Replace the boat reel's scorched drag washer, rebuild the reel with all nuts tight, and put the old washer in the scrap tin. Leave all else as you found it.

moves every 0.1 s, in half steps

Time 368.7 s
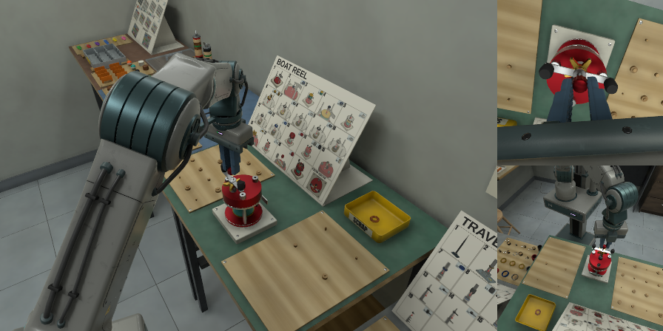C537 R482640430500600500424500565017e467556347

R502512499
hold
R499502498
hold
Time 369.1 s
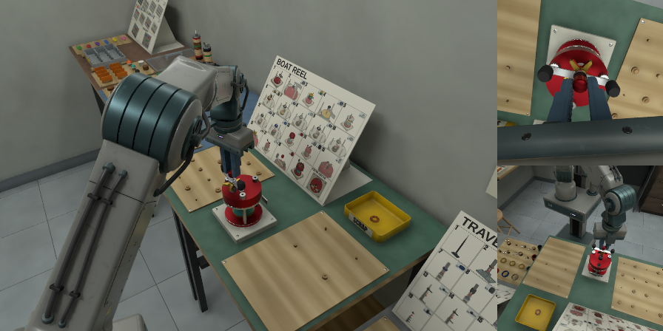C537 R482642430500600500424500565017e468556347

hold
R500502500
R500504500
R500508500
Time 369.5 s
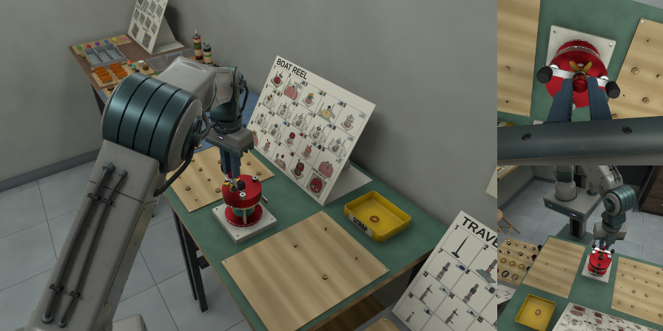C537 R482642430500600500424500565017e468557347

R499510498
R499512498
R500510500500508500500
R500508500498544501500
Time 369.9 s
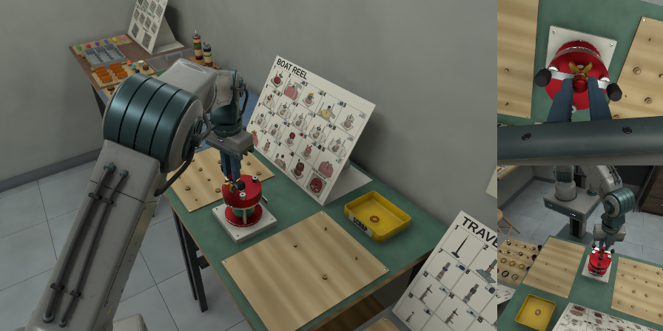C537 R482644430500600501427500569017e468557348

R499506498498584501500
R499506498498606501500
R499506498499612498500
R499506498499612498500
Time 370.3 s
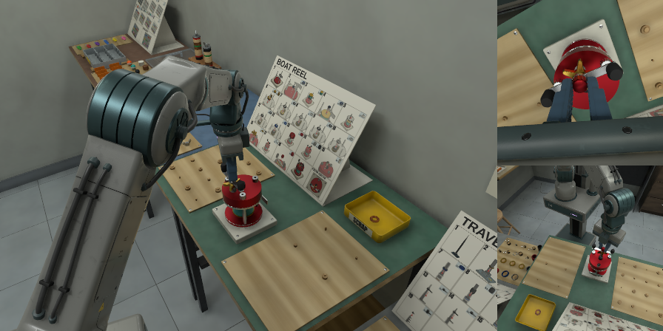C537 R482644430500600501492499600017e463556349

R499506498498612501500
R499506498498612501500
R499506498497612499500
R499506498497612499500
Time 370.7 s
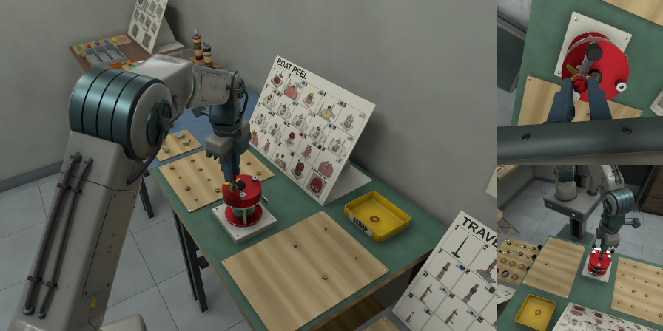C537 R482644430500600500564500577017e458555351

R499506498498612501500
R499506498500614500500e468500513
R497506499497614499500
R497506499497612499500
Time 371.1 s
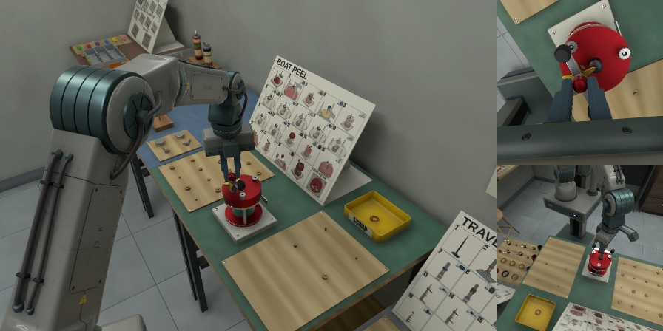C537 R482644430500600500600500508017e452554353

R498506501500612500500
R498506501500612500500
R500506500500612500500
R500506500498612501500
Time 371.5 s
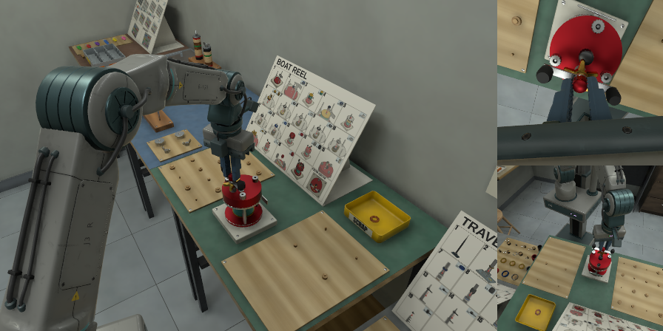C537 R482644430500600501577501436017e448554354

R500506500497612499500
R500506500499612498500
R500506500499612498500e468506517
R500506500500614500500
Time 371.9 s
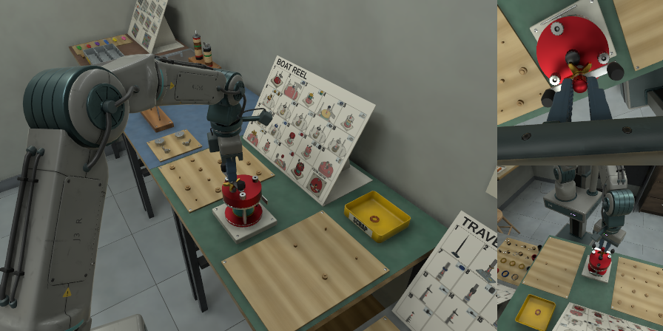C537 R482644430500600500509500400017e442555357

R500506500497614499500
R500506500497612499500
R500506500499612498500
R500506500500612500500
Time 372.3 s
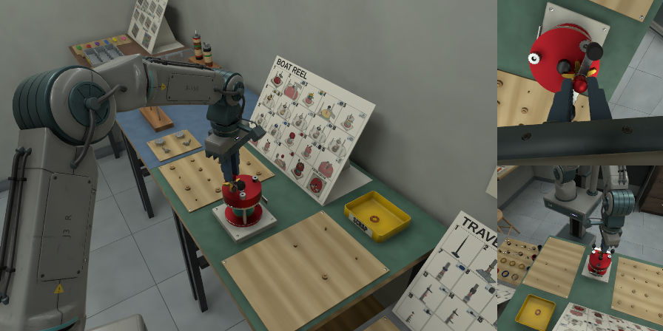C537 R482644430500600500435500424017e437557360

R500506500500612500500
R500506500499612498500
R500506500497606499500
R499506498498570501500
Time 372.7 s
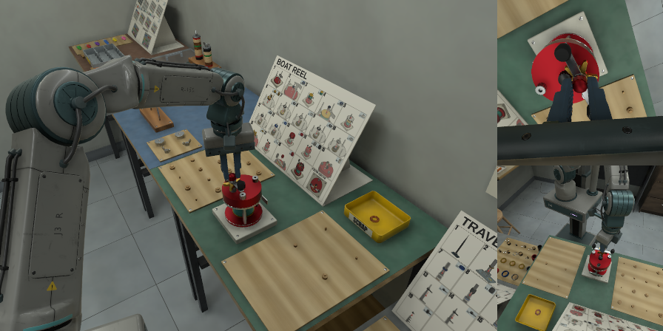C537 R482644430500600500401500487017e432559362

hold
R499506498500506500500
hold
hold
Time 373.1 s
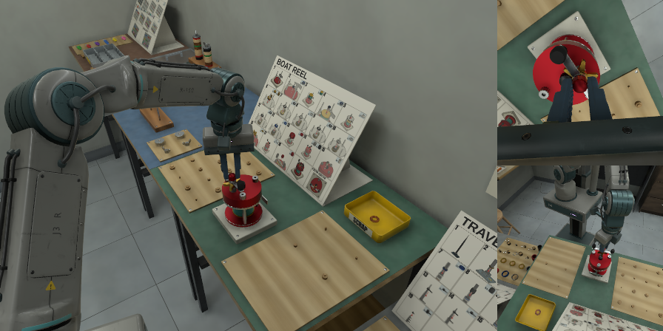C537 R482644430500600500400500493017e431559362

R499504498500456500515e504500498
R501502497500412500512
R502500499500390500500
R502496499500390500500
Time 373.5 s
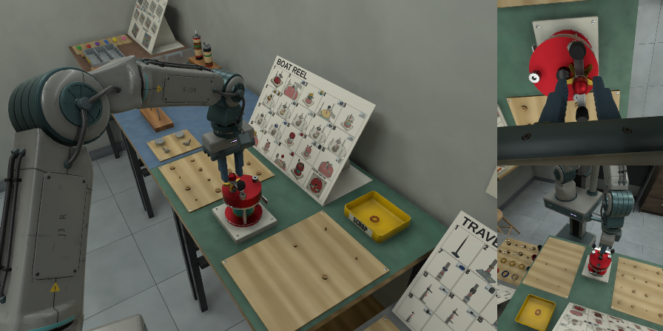C537 R482645430500600500421500439029e434558361

R500498500501388502500
R500500500501388502500
R500500500501390502500
R500498500500390500500
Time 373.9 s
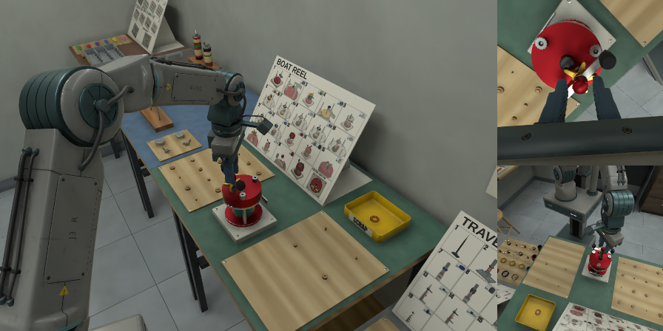C537 R482644430500600500487500401029e440556358

R500498500500390500500
R502500499500388500500
R502500499501388502500e521496492
R500500500501390502500
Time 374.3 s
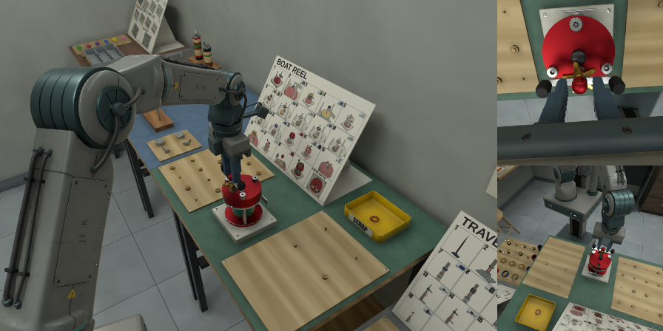C537 R482644430500600500561500421029e445555356

R500500500501390502500
R499500498500390500500
R501500497500390500500
R500500500500388500500
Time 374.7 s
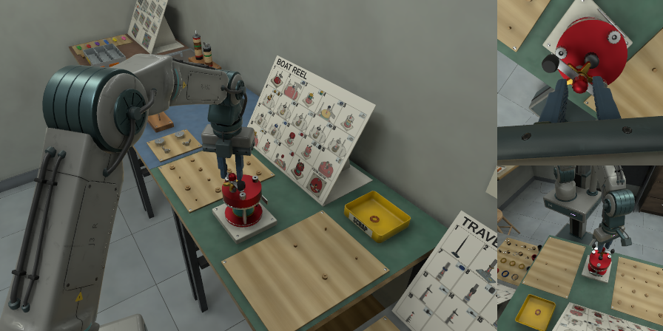C537 R482644430500600500599500487029e450554354

R500500500501388502500
R500500500501390502500
R500500500500390500500
R500500500500390500500
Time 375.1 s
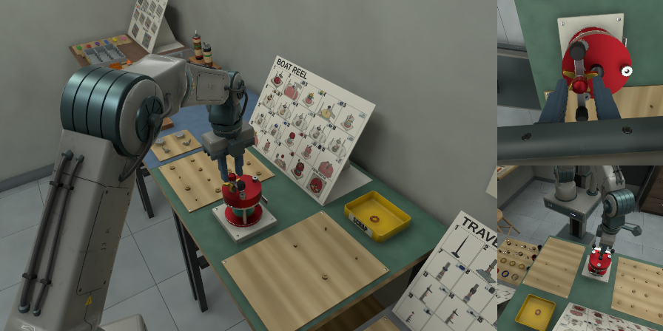C537 R482644430500600500579500561029e455555352

R500500500501390502500
R502498499501390502500
R502498499500388500500e521502492
R500500500500396500500
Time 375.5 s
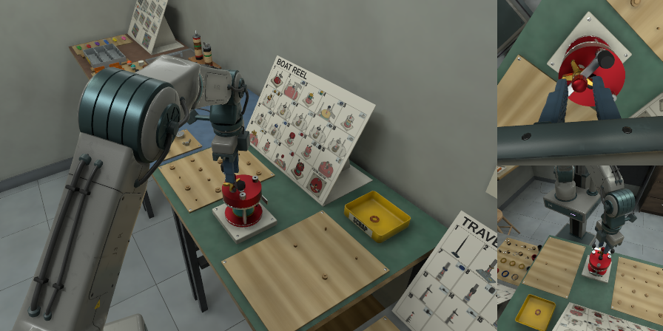C537 R482644430500600500513500599029e461555350

R497502499501432502500
hold
R500500500500496500500
R500498500
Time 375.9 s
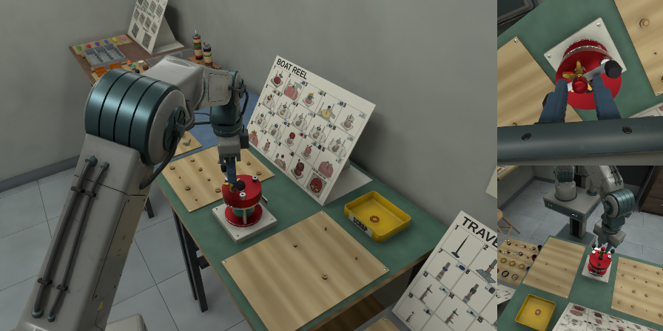C537 R482644430500600500493500600029e463556350

R502500499500500500471
hold
R500500500
hold
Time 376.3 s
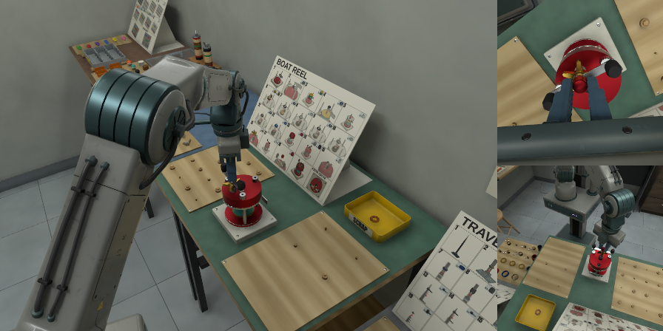C537 R482644430500600500492500600017e463555349

R500500500500508500500
R500500500499544498500
R500500500499584498500
R500500500499606498500
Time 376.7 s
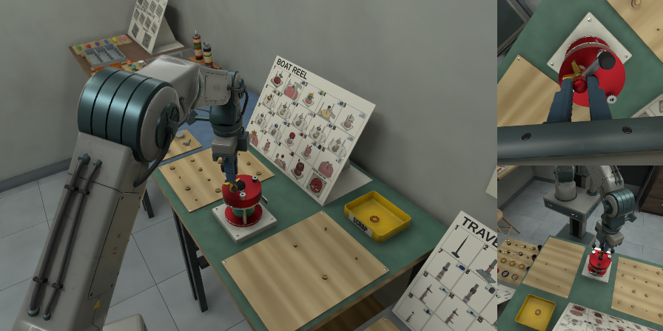C537 R482644430500600500531500595017e461555350

R500500500500610500500
R500502500500610500500
R500502500499612498500
R500502500499612498500
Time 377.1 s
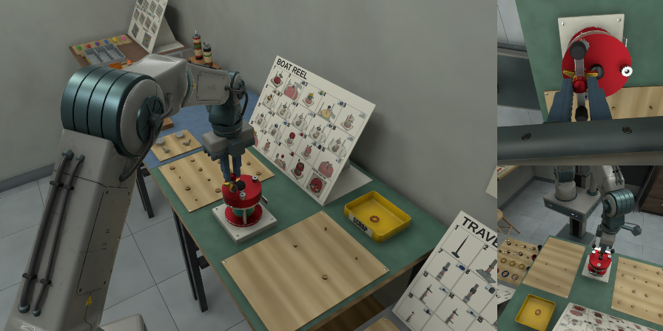C537 R482644430500600500589500545017e456554352

R500502500499610498500e468500513
R500502500499610498500
R500500500499612498500
R500502500499612498500
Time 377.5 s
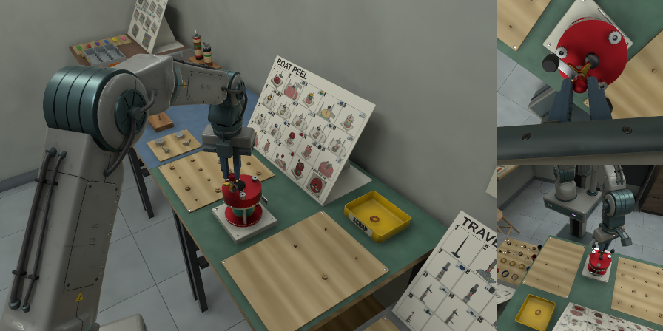C537 R482644430500600500595500469017e450554354

R500502500499610498500
R500502500499610498500
R500502500499610498500
R500502500499612498500
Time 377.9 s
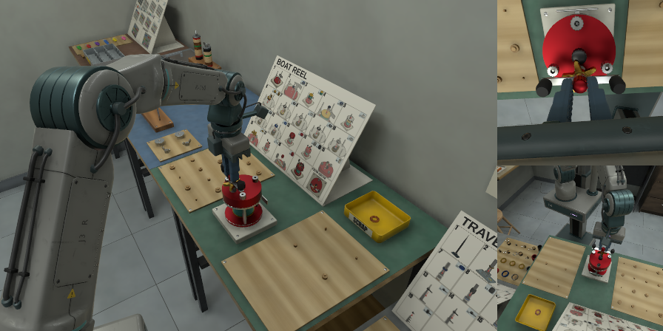C537 R482644430500600500546500411017e445555356

R500502500499612498500
R500502500497610499500e470508516
R500502500498610501500
R500502500500610500500
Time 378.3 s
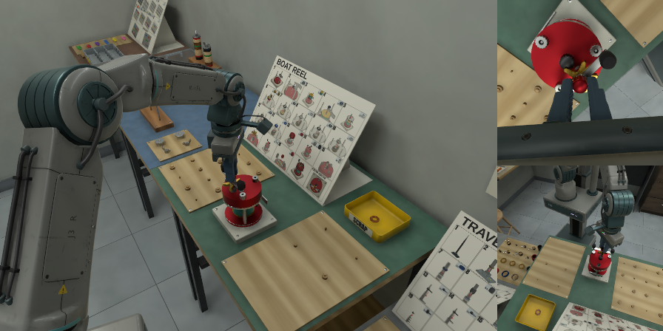C537 R482645430500600500469500405017e440556358

R500500500499612498500
R500502500499612498500
R500502500499610498500
R500502500500610500500
